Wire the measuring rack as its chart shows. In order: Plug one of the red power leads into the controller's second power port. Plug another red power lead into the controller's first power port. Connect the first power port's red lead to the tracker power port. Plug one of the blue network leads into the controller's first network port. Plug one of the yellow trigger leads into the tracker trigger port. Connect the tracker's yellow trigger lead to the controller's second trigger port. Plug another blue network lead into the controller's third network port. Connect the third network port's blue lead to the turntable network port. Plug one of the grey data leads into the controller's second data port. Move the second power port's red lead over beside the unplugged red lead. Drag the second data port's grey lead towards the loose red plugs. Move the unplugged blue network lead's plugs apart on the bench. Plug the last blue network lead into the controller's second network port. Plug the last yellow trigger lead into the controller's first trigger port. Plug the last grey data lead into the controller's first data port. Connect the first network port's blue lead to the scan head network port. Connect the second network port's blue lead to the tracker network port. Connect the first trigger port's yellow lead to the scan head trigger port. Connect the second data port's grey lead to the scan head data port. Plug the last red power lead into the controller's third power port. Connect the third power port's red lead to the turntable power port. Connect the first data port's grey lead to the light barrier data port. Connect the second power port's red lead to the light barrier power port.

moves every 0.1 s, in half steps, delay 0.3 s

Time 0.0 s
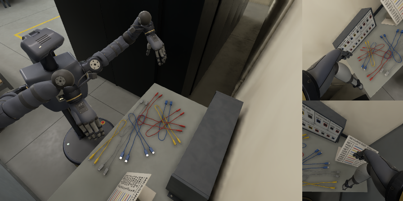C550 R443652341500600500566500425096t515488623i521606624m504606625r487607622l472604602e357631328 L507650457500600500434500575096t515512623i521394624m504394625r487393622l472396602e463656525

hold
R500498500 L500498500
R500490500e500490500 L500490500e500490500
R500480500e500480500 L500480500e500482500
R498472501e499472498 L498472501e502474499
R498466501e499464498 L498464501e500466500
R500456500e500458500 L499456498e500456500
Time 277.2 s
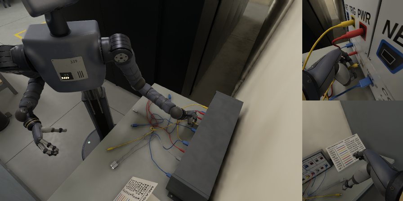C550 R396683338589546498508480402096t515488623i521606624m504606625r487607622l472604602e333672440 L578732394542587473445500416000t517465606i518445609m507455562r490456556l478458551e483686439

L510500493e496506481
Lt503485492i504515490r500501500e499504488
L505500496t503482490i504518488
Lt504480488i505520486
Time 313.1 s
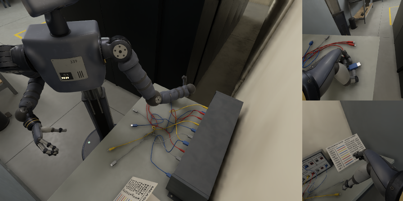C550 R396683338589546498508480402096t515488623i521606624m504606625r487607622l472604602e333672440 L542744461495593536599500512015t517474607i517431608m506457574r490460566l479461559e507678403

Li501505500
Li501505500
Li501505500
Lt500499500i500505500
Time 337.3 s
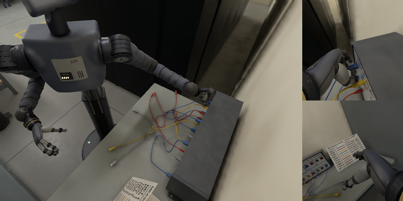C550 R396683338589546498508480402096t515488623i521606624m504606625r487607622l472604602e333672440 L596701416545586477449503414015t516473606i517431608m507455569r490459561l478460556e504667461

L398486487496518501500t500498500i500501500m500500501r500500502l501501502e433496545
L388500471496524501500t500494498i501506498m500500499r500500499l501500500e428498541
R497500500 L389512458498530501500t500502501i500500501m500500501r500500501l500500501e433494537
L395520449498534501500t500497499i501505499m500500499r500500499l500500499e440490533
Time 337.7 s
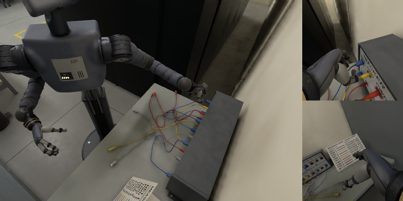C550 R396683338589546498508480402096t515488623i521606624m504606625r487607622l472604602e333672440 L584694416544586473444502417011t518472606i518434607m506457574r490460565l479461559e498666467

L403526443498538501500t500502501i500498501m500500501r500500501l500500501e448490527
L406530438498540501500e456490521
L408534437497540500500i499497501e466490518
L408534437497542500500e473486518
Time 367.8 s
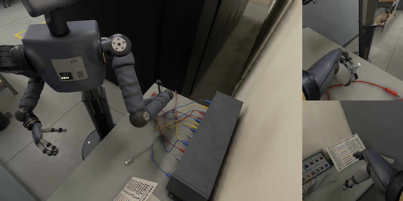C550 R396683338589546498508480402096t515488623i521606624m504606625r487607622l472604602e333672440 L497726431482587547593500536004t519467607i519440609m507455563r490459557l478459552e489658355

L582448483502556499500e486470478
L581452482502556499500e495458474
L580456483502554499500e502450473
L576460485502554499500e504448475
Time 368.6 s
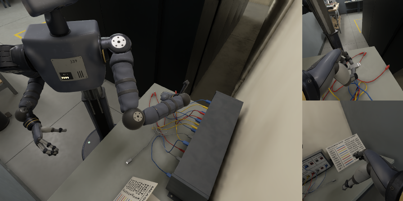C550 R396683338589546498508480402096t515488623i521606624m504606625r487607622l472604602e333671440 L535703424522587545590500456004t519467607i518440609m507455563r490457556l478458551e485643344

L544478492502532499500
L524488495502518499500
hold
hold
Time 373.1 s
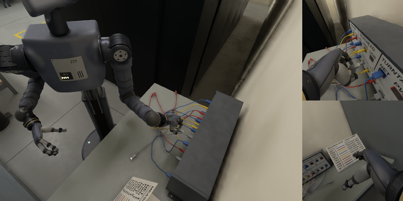C550 R396683338589546498508480402096t515488623i521606624m504606625r487607622l472604602e333672440 L545700362544586475444504417004t518467607i518440609m507455563r490457556l478458551e468691416

hold
hold
hold
L526500505498502501500
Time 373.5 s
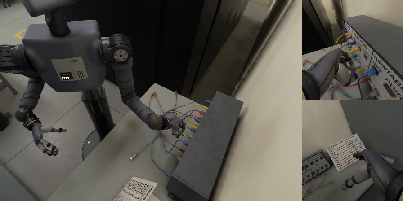C550 R396683338589546498508480402096t515488623i521606624m504606625r487607622l472604602e333672440 L547701359543586473442504419004t518467607i518440609m507455563r490457556l478458551e470691414

L550500510498504501500
L540498510
L517500502
L510500493
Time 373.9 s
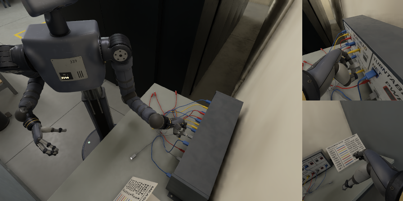C550 R396683338589546498508480402096t515488623i521606624m504606625r487607622l472604602e333672440 L550701360543586472441504420004t518467607i518440609m507455563r490457556l478458551e471691414

L514498489
L516498491
L512500493
L509500496
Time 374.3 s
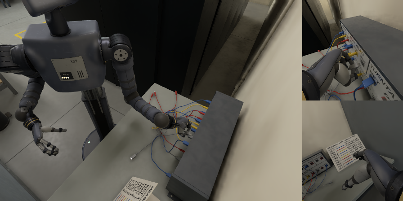C550 R396683338589546498508480402096t515488623i521606624m504606625r487607622l472604602e333672440 L555701360542586472440503420004t518467607i518440609m507455563r490457556l478458551e474690414

L509500496
Lt501477484i506524480
hold
hold
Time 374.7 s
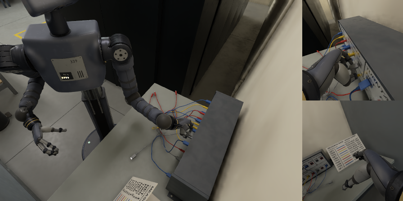C550 R396683338589546498508480402096t515488623i521606624m504606625r487607622l472604602e333672440 L557701359542586472440503420004t518467607i518440609m507455563r490457556l478458551e476690412

L504500495
hold
hold
L502500489
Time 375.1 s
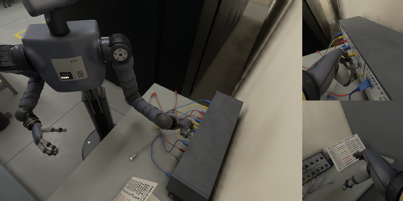C550 R396683339589546498508480402096t515488623i521606624m504606625r487607622l472604602e333672440 L558701359542586472440503420004t517467607i518440609m507455563r490457556l478458551e477690412

L502500483
L506500481e512498493
L510500480e514498492
L512500479t502478486
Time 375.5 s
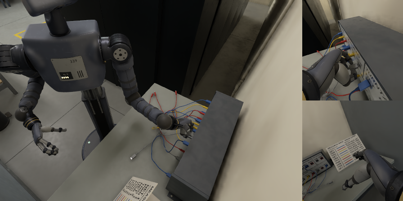C550 R396683339589546498508480402096t515488623i521606624m504606625r487607622l472604602e333672440 L558701359542586472441503420004t517467607i518440609m507455563r490457556l478458551e477690411

L512500479
L512500476t505478485i506525482
L512502476
hold
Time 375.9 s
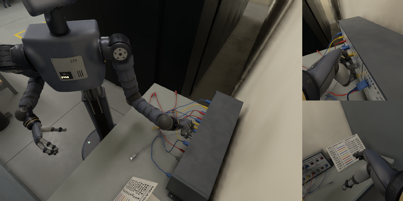C550 R396683339589546498508480402096t515488623i521606624m504606625r487607622l472604602e333672440 L558700357543586473441503419004t515466606i518439609m507455563r490457556l478458551e478690410

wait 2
L510502483
L511502484
L512502483
L512502483
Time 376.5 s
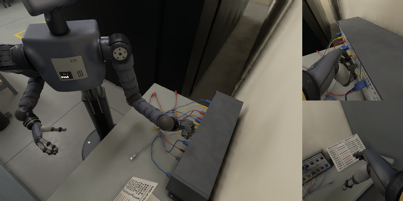C550 R396683339589546498508480402096t515488623i521606624m504606625r487607622l472604602e333672440 L559700357543586473441504419004t515466606i518438609m507455563r490457556l478458551e479690409

L512502483
L512502483
hold
hold
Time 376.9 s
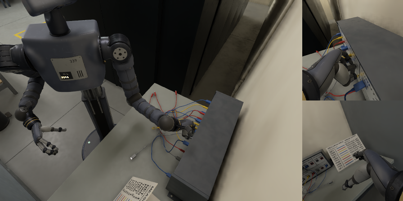C550 R396683339589546498508480402096t515488623i521606624m504606625r487607622l472604602e333672440 L560700356543586473441503419004t516466606i518439609m507455563r490457556l478458551e480689409

hold
L501500494t503483490i504520487
L495498504500500500500t501494497i501508497
L495498504t500501500i500499500
Lt499502500i499497500
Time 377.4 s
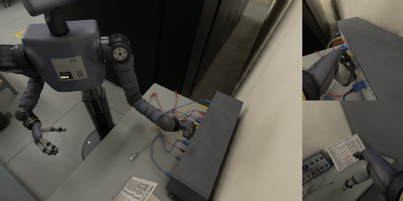C550 R396683339589546498508480402096t515488623i521606624m504606625r487607622l472604602e333672440 L561700356542586473441503419004t516466606i518439609m507455563r490457556l478458551e480689408

L494498502t499504500i499496500
Lt499505500i499495500
Lt500506501i499495499m500501505r500502504l500501504
Lt501504500m500501506r500501503l500501503
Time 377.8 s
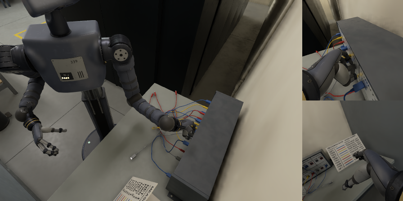C550 R396683338589546498508480402096t515488623i521606624m504606625r487607622l472604602e333672440 L560700356542586472441503419005t516467606i518438609m507455563r490457556l478458551e479690409

L503502500m500500506r500502507l501502506
L501502502i500500499m500500506r500501504l500500503
Lt501500500m500500505r500500504l500500503
Lm500500504r500500502l500500502
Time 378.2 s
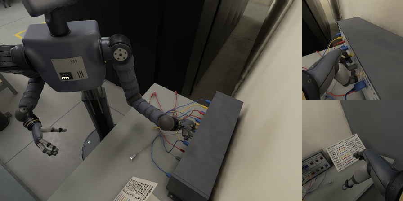C550 R396683338589546498508480402096t515488623i521606624m504606625r487607622l472604602e333672440 L560700356542586473441503419014t516474607i517432608m507456567r490458559l478459553e479690409

Lr500500502
Lr500500502
L495486506r500500502l501500501
L483460518500496500500r500501501
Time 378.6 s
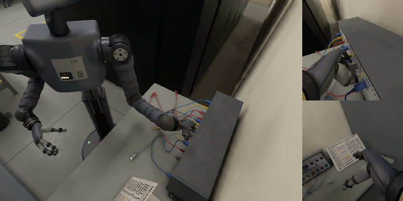C550 R396683338589546498508480402096t515488623i521606624m504606625r487607622l472604602e333672440 L560700357543586473441503419015t517474606i517432608m507456573r490459563l478460557e479690409

L476452535499484498500t500498500i500502500l501501501
L479466556497464500500t501494498i501506498m500500498r500500498l500500499e491500492
L484482572497450500500t500498499i500502499m499500500r499500500l500501500e492500489
L486488575497444500500t501493498i501506498m500500498r500500498l500500499e491500484
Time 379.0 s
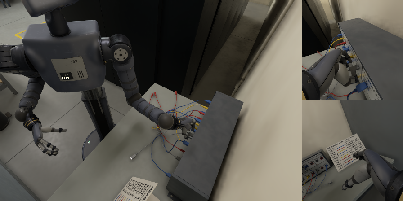C550 R396683338589546498508480402096t515488623i521606624m504606625r487607622l472604602e333672440 L559698358543586473441503419015t517474606i517432608m507456574r490459566l479460559e478690410

L488490574497444500500t500501501i500500501m500500501r500500501l500500501e492498479
L489490573499444498500t500497499i501504499m500500499r500500499l500499499e480496463
L488496571499442498500t499504502i499497502m500500502r500500502l500500501e468494444
L487502570499442498500r500500501e468490437
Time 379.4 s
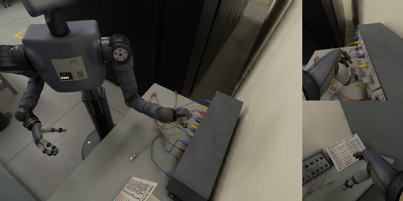C550 R396683338589546498508480402096t515488623i521606624m504606625r487607622l472604602e333672440 L555691373550585486471502404008t518470605i518436606m506456573r490460565l479461559e476690407

L486506565502444499500e477486440
L488512561502444499500t500501500e487484442
L490518560502444499500e498482444
L490522560502444499500e506480448
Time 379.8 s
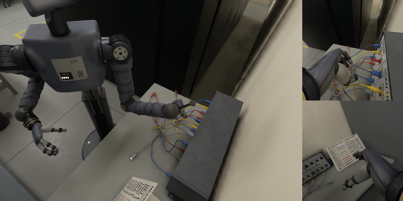C550 R396683338589546498508480402096t515488623i521606624m504606625r487607622l472604602e333672440 L553690388553585504507500400008t517470606i518437607m506456573r490460565l478461559e471689397

L489522558500444500500e517478452
L487522557500444500500e526478455
L490522557502444499500e534478459
L491522559502444499500e544476465
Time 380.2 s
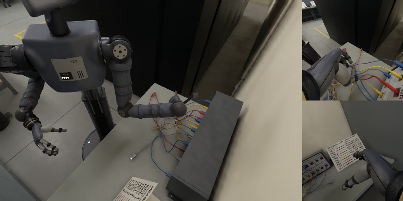C550 R396683338589546498508480402096t515488623i521606624m504606625r487607622l472604602e333672440 L550693404546584528552500414011t517471606i517435608m506456574r490460566l478461559e469685386

L491522559501444502500e551476472
L490522560501446502500e559476479
L481528564500448500500e553474481
L465540571500452500500e543472478
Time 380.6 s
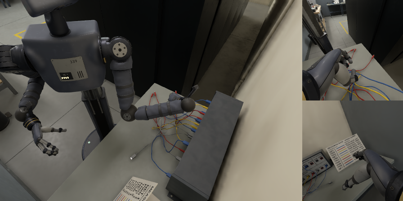C550 R396683338589546498508480402096t515488623i521606624m504606625r487607622l472604602e333672440 L547698417531584544582500443011t517471606i517435608m506456574r490460566l478461559e476680377

L445552571502462499500e524474472
L429560565502478499500e504474465
L417564559500492500500e490474463
L412566553500502500500e474484469
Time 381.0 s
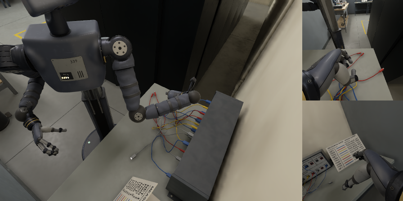C550 R396683338589546498508480402096t515488623i521606624m504606625r487607622l472604602e333672440 L543703430513584552597500475011t517471606i517435608m506456574r490460566l478461559e488674372

L411566549500508500500e453506490
L411564549500512500500e454508495
L422556546502510499500e474498489
L442544533500508500500e493492488
